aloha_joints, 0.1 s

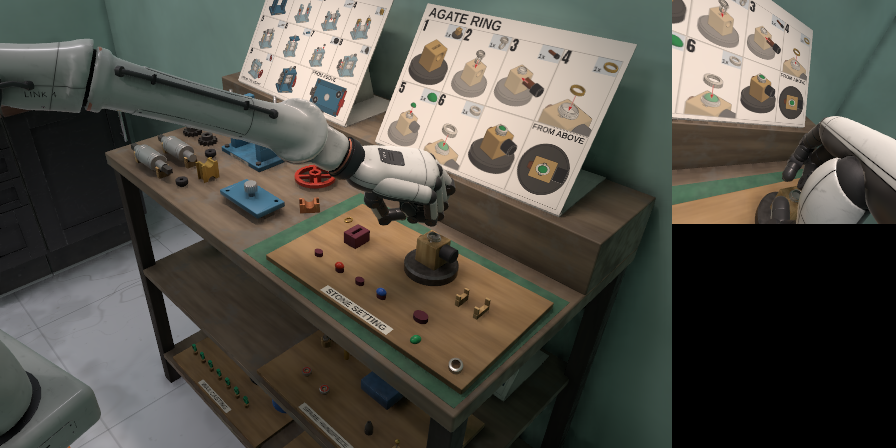R joints 38 15 98 -26 15 38, 648 -441 104, 34 -10 -94, 53 -80 27, 11, tips 24 43 154, 25 89 157, 9 62 106, -14 57 94, -30 56 85. Torso joints 355. Camera -127 -763 641, 70 44 -55, 53 -85 0
[0.655, 0.269, 1.716, -0.459, 0.260, 0.657, 0.08, 0.024, 0.043, 0.154, 0.025, 0.089, 0.157, 0.009, 0.062, 0.106, -0.014, 0.057, 0.094, -0.030, 0.056, 0.085, 0.355]

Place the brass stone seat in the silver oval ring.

[0.589, 0.266, 1.700, -0.700, 0.408, 0.954, 0.08, 0.024, 0.043, 0.154, 0.025, 0.089, 0.157, 0.009, 0.062, 0.106, -0.014, 0.057, 0.094, -0.030, 0.056, 0.085, 0.355]
